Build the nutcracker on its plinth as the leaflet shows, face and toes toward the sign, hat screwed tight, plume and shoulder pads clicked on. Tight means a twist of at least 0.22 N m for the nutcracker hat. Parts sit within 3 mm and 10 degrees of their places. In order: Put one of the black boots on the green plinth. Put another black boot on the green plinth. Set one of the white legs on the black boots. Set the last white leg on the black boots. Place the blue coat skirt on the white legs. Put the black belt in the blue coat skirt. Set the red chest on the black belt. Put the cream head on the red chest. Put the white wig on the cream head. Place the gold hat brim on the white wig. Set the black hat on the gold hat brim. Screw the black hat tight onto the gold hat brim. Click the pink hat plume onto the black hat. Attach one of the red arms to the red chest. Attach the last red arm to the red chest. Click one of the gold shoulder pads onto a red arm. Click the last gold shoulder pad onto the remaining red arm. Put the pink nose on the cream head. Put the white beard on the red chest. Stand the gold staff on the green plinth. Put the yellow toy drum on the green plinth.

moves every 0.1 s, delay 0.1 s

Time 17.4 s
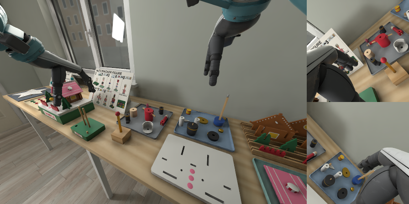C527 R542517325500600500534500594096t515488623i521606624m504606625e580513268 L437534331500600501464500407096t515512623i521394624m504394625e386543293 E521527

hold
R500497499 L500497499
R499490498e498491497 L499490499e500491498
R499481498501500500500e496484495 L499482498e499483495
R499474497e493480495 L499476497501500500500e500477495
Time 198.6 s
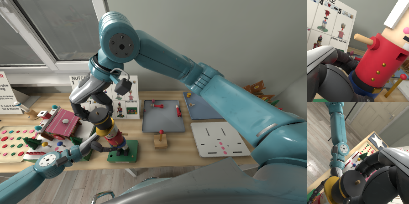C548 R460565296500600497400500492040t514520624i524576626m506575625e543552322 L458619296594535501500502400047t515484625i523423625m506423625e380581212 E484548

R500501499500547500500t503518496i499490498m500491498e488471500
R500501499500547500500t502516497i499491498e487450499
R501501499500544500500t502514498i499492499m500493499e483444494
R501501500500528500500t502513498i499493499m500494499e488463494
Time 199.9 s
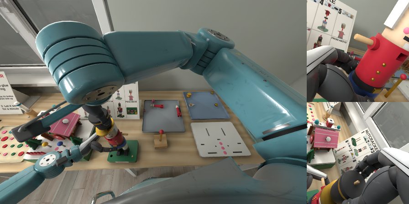C548 R461566296498600499435499576048t513515625i525579626m506577626e536530321 L459619296594535501500502400048t515485625i524422625m507422625e380581212 E484548

Rt501495500i499505500m500506500
Rt502491500i499508500m500509500
Rt502493500i499505500
Rt501497500
R500500500500496500500
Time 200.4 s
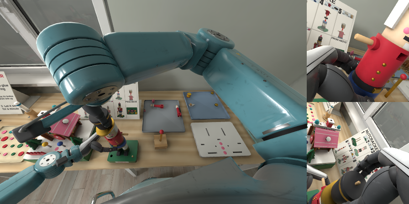C548 R461566296498600499435499576063t515507624i524586626m506585626e536530321 L459619296594535501500502400048t515485625i524422625m507422625e380581212 E484548

R498499499500478499500
R497499499501458498500
R498499500501449499500
R499499500500447500500
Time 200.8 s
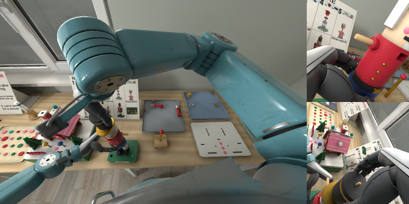C548 R460565295500600499415501552064t515507625i524586626m506587626e542533323 L459619296594535501500502400048t515485625i524422625m507422625e380581212 E484548

R499499501500446501500
R499500501500446501500 Lt502478496
R500500501500447501500
R500500500500447501500
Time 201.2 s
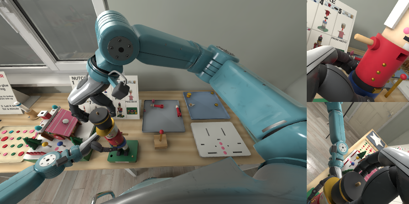C548 R460565295501600500403501476064t515507625i524586626m506587626e547541324 L459619296594535501500502400048t515485625i524422625m507422625e380581212 E484548

R500500500500447500500
R499500500500446500500
R499500500500446500500e461484487
R500501499500450500500t500503500i500499500m500497500e464472486
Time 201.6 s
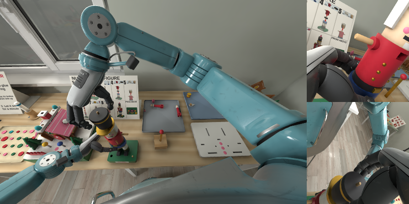C548 R460565295500600499448499414064t515507625i524586626m506587626e534545321 L459619296594535501500502400048t515485625i524422625m507422625e380581212 E484548

R500500500500469500500t500508500i500493500m500492500e479477490
Rt500512500i500489500m500488500
R501500501501498500500t500510500i500489500m500493500
Rt500499500i500499500m500494500 L500499500
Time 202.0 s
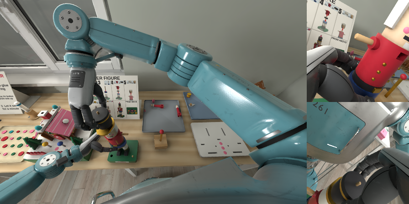C548 R460565295500600498493498400051t515514625i524580626m506579626e525537317 L459619296594535501500502400048t516485625i524422625m507422625e380581212 E484548

Rt501508499i500496499m500496499
Rt501519496i499492498m500492497
Rt502528494i499488498m500489496
Ri499488498
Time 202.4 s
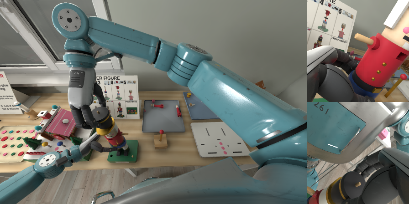C548 R460565295500600499494499400048t515514625i524578626m506577626e525537317 L459619296594535501500502400048t516485625i524422625m506422625e380581212 E484548

Rt502527494i498485498m500486497
R500499499500504500500
R500500500500522500500e523491510
R500500501500542500500
R502500501500552500500e550489516
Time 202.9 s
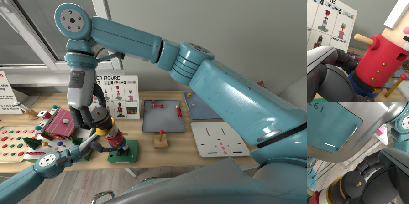C548 R460565294500600499481499402046t515516624i524578625m506576625e529535318 L459619296594535501500502400048t515485625i524422625m507422625e380581212 E484548

R501500500500553500500
R500499500500552500500t502525495i499486498m500488497e539484505
R500499500500552500500t502523495m500488497
R500499500500550501500t502521496i499488498m500489497
